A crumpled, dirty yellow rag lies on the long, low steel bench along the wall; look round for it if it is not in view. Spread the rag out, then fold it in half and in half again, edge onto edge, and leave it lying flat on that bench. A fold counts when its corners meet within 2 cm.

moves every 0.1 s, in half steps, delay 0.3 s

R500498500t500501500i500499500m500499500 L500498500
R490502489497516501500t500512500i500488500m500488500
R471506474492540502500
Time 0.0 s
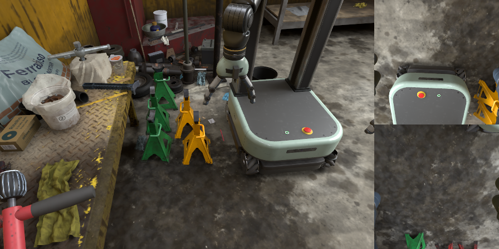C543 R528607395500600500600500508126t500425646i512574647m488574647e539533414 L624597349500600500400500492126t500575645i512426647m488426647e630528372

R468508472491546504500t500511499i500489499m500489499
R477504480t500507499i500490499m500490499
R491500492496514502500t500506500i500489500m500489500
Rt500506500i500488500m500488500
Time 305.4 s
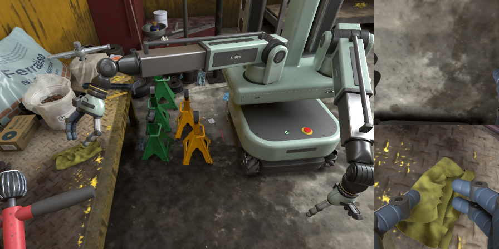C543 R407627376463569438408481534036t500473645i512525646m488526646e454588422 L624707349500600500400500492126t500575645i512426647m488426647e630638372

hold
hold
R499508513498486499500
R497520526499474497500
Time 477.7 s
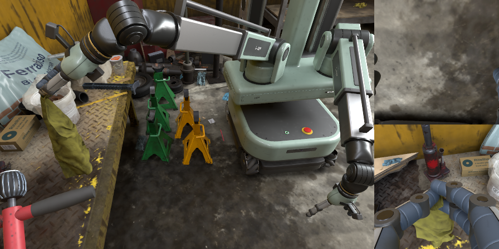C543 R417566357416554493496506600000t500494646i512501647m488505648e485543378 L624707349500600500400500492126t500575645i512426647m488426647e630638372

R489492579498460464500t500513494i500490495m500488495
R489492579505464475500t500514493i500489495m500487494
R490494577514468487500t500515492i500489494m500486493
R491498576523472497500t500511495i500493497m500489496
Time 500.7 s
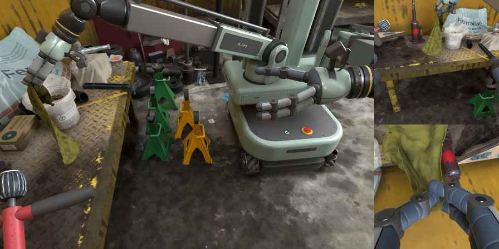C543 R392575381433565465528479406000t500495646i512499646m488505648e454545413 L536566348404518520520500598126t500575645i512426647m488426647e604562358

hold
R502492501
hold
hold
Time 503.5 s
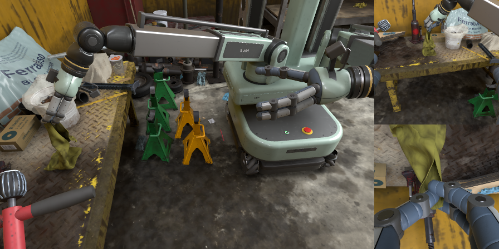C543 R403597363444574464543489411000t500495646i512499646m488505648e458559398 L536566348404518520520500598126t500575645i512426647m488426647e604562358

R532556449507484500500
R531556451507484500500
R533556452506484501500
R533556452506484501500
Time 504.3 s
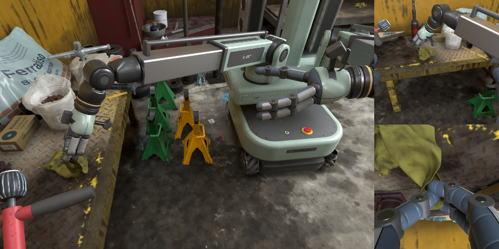C543 R413617347451578461559496419000t500495646i512499646m488505648e462574385 L536566348404518520520500598126t500575645i512426647m488426647e604562358

R536550450500488500500
R536542454
R531536458499492502500
R527528465
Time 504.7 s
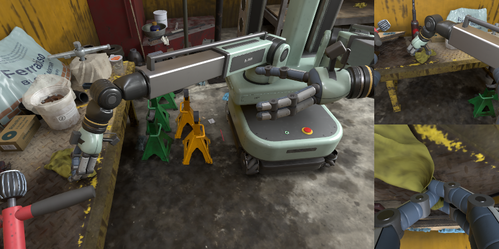C543 R419626338454579460565499424000t500495646i512499646m488505648e466581379 L536566348404518520520500598126t500575645i512426647m488426647e604562358

R521522473499496502500
R515512483
R508506491500498500500
R504500498
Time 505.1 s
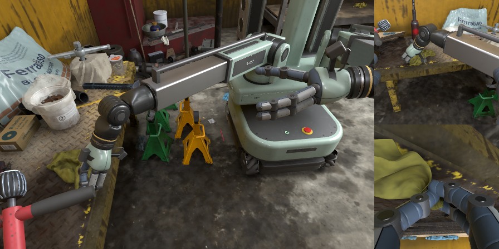C543 R424633331456579458568499427000t500495646i512499646m488505648e469588374 L536566348404518520520500598126t500575645i512426647m488426647e604562358

hold
hold
R504504498t500508496m500491496
R505510496t500502498i500503500m500498498
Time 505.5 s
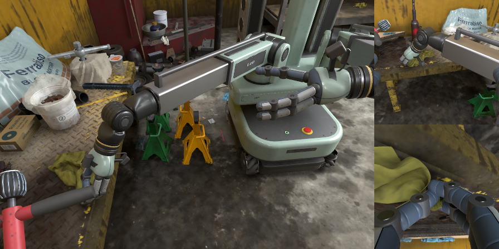C543 R426636328456579457569499428000t500495646i512499646m488505648e471589372 L536566348404518520520500598126t500575645i512426647m488426647e604562358

R505510496t500490500i500514501m500509499
Rt500484500i500524501m500517499
Rt500481500i500521501m500518499
R501494498t500488500i500514500m500512500
R504484498
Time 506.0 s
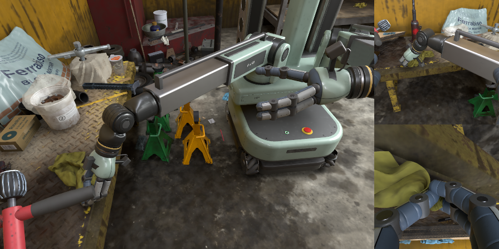C543 R426637328456579457569499428000t500494645i512501645m488506647e471591372 L536566348404518520520500598126t500575645i512426647m488426647e604562358

R505468499
R508444502
R509430508
R507442509
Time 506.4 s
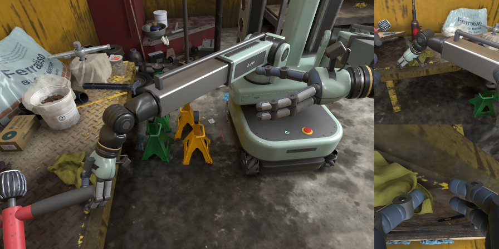C543 R426637328456579457569499428029t500476646i512522646m488523647e471591371 L536566348404518520520500598126t500575645i512426647m488426647e604562358

hold
hold
hold
hold
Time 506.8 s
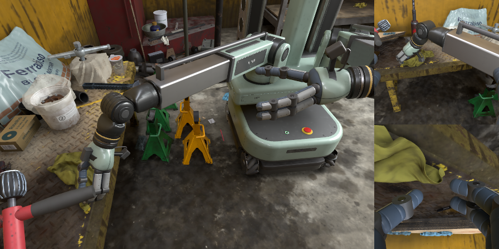C543 R428628328456579457569499428030t500476646i512523646m488523647e472583372 L536566348404518520520500598126t500575645i512426647m488426647e604562358

hold
R499492506489522491500t500488500i500512500m500512500
R496488514478544482500t500476500i500524500m500524500
R494484522467562474500t500472500i500528500m500528500
R492482525462572471500i500521500
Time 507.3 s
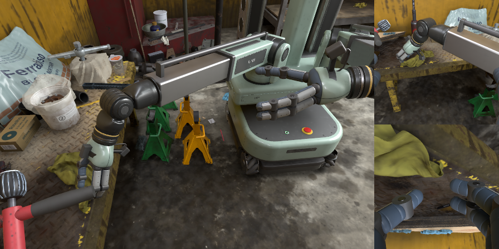C543 R428626329456579457569499428030t500476646i512523646m488523647e472582372 L536566348404518520520500598126t500575645i512426647m488426647e604562358

R491480527456580468500
R493480528451586465500
R492480530447590464500
R492478533443594462500
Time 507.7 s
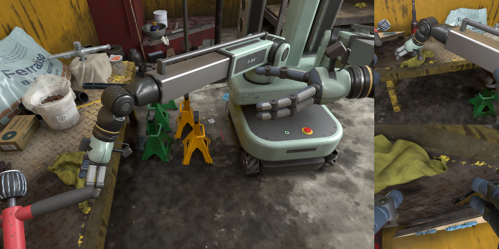C543 R426625332453578458543479412082t500449646i512549647m488549647e473581374 L536566348404518520520500598126t500575645i512426647m488426647e604562358

R492478533441596463500
R491476534438598464500
R491476534436598463500
R491476534433598463500
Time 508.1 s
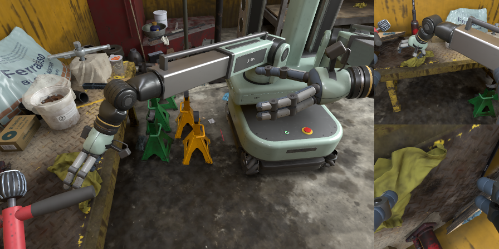C543 R425622337449576461490449415089t500446646i512553647m488552647e474579378 L536566348404518520520500598126t500575645i512426647m488426647e604562358

R491476534431598464500
R491476534430596466500
R493476535429594468500
R494476534429592468500
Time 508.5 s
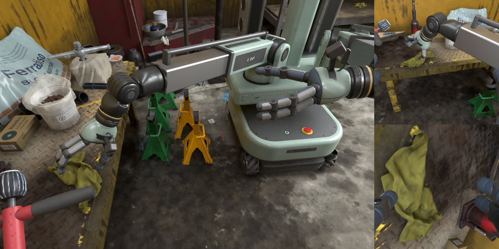C543 R423618342443574464439433458090t500446646i512553647m488552647e476577381 L536566348404518520520500598126t500575645i512426647m488426647e604562358

R495476532429588470500
R493476531430584473500
R494478529434580475500
R496480527437574477500
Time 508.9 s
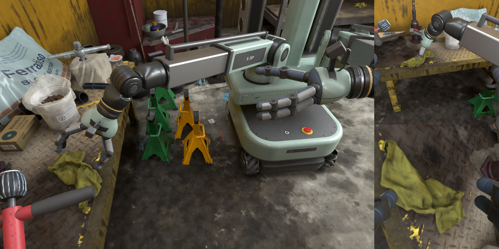C543 R422615348439571467421444524090t500446646i512553647m488552647e478576385 L536566348404518520520500598126t500575645i512426647m488426647e604562358

R497482526440568479500
R498482524448560481500
R499488518463542488500
R499492509
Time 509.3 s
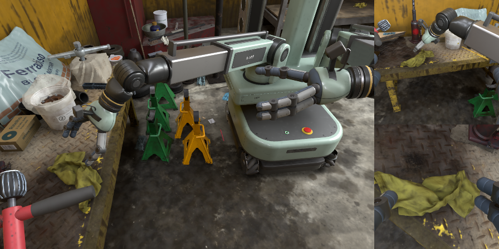C543 R420611353434569469439475575090t500446646i512553647m488552647e479574388 L536566348404518520520500598126t500575645i512426647m488426647e604562358

hold
hold
hold
hold
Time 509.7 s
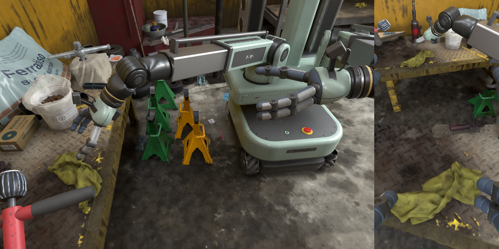C543 R420609357432567471461499592090t500446646i512553647m488552647e480574390 L536566348404518520520500598126t500575645i512426647m488426647e604562358

R470530499506474497500t500489500i500512500m500512500
R441562498512450495500t500485500i500514500m500514500
R421580500515436495500
R423576497512438495500
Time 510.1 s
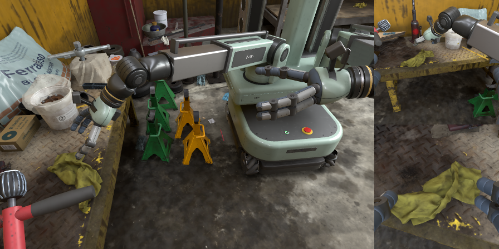C543 R420609356432567471461500592090t500446646i512553647m488553647e480574390 L536566348404518520520500598126t500575645i512426647m488426647e604562358

R434566498509446496500
R447554499509456496500t500501500m500501500
R468532500505470499500
R484514500
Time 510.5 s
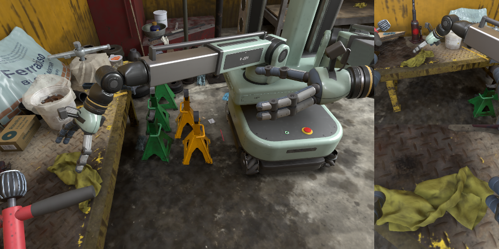C543 R408622356447572456433495574118t500431646i512566647m488566647e464581396 L536566348404518520520500598126t500575645i512426647m488426647e605562358

L503498499
hold
hold
R499518497
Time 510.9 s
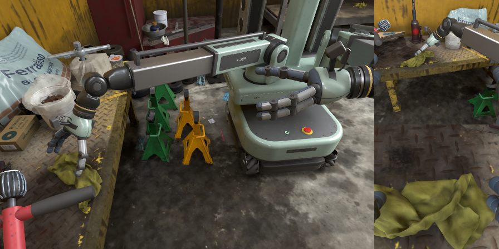C543 R403628355455574450421494561117t500432646i512566647m488567647e452586398 L536566348404518520520500598126t500575645i512426647m488426647e605562358

R496538495
R496550495
R497546498 L500498500
R500534500
R502522501
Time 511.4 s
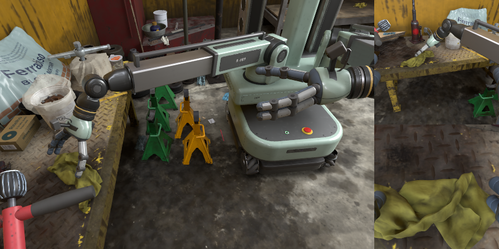C543 R402631355455574450421494561117t500432646i512566647m488567647e451588398 L536566348404518520520500598126t500575645i512426647m488426647e605562358

R502512508
R504504516
R505502531
R508502546
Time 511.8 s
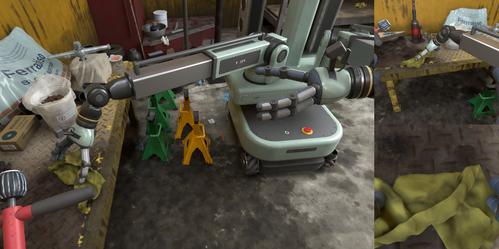C543 R402638355455574450421494561117t500432646i512566647m488567647e451594398 L536566348404518520520500598126t500575645i512426647m488426647e604562358

R508500558
R510500566
R511500572t500501500
R511500576
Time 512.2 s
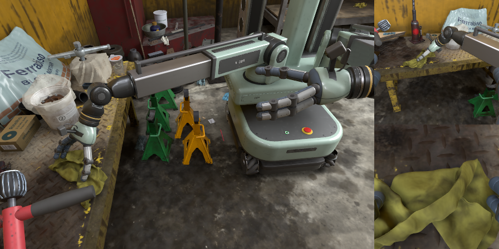C543 R402639359455574449421495561118t500431645i512566647m488567647e451595402 L536566348404518520520500598126t500575645i512426647m488426647e604562358

R511500576
R511500576
R511500576
R511500576
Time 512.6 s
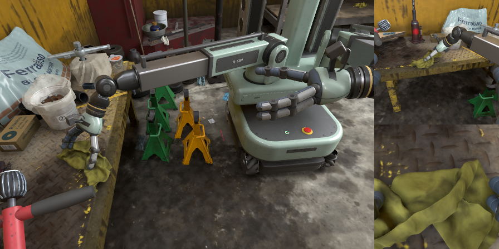C543 R404639370455574449421495561118t500431645i512566647m488567647e454595412 L536566348404518520520500598126t500575645i512426647m488426647e604562358

R512500574t500502501
R511500572
R509500563
R508500553
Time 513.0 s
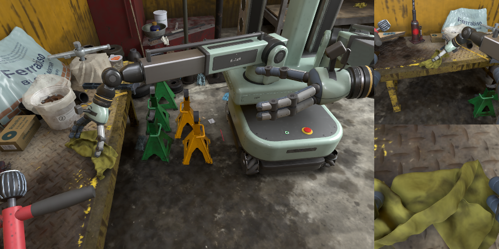C543 R406639382455574449421495562118t500431645i512566647m488567647e456595423 L536566348404518520520500598126t500575645i512426647m488426647e604562358

R507500539
R504500528
Rt500502500
hold
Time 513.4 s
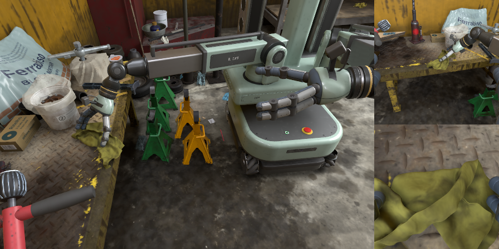C543 R407639393455574449421495561118t500432646i512566647m488567647e458595432 L536566348404518520520500598126t500575645i512426647m488426647e604562358

hold
hold
R502482501t500507501i500495500m500495500
R502464501t500512501i500489500m500489500
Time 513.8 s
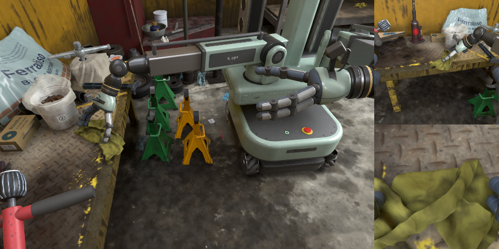C543 R408639396456574449421495561117t500432645i512566647m488567647e459595435 L536566348404518520520500598126t500575645i512426647m488426647e604562358

R504446500502500501500t500511500i500489500m500489500
R507440500503500502500t500508500i500489500m500489500
R517444498510494511500i500489500m500489500
R529454498518488520500t500504500i500489500m500489500
R549462496525482529500t500505500i500489500m500489500
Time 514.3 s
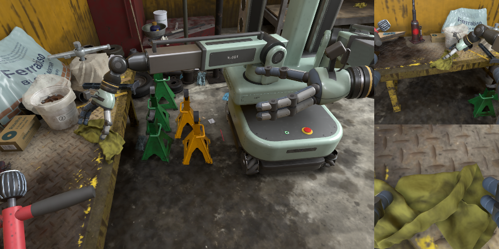C543 R408634397455574450421494561098t500442646i512557647m488558647e459591435 L536566348404518520520500598126t500575645i512426647m488426647e604562358

R563468495527482532500t500507500i500489500m500489500
R574474492528480535500t500508500i500488500m500488500
R578482493530480536500t500509500i500488500m500488500
R579490488534476541500t500509500i500495500m500495500
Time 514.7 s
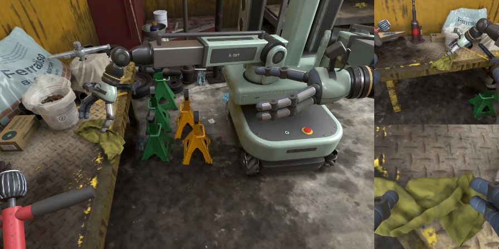C543 R412627396451574454419482556081t500448646i512545647m488546647e465585433 L536566348404518520520500598126t500575645i512426647m488426647e604562358

R577500487538474546500t500509500i500495500m500495500
R577512483544470551500t500511500
R574522481547470555500t500505499i500494499m500494499
R564532482547468555500t500515496i500486497m500486497
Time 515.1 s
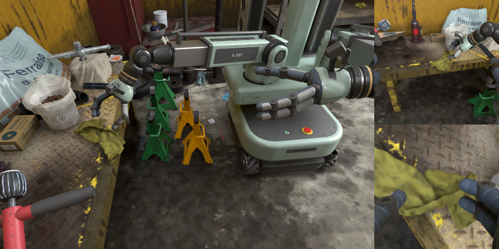C543 R424623395441570460420456541058t500458646i512533647m488533647e483585430 L536566348404518520520500598126t500575645i512426647m488426647e604562358

R549536484544470551500t500504499i500497499m500497499
R530546488536474542500t500501501i500503501m500503501
R515556490527482532500
R506566494521486524500t500498501i500505501
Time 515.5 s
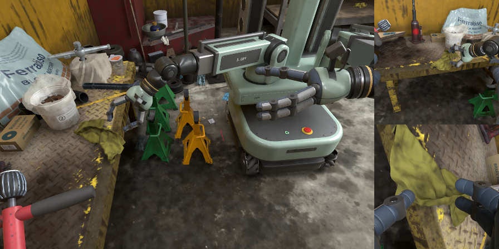C543 R436627393427560466434426512042t500468645i512527646m488527646e501593427 L536566348404518520520500598126t500575645i512426647m488426647e604562358

R503568495518488520500m500502500
R491562495513490514500
R481552493508494510500
R472532493
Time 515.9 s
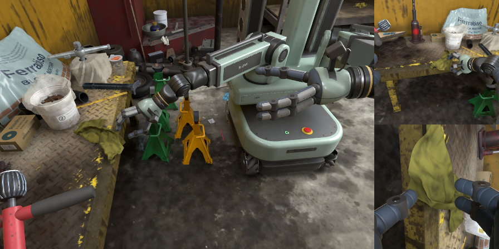C543 R439636391420549466451414490043t500469646i512529647m488529647e509605426 L536566348404518520520500598126t500575645i512426647m488426647e604562358

R468514495
R470502496
R474498497
R483496497
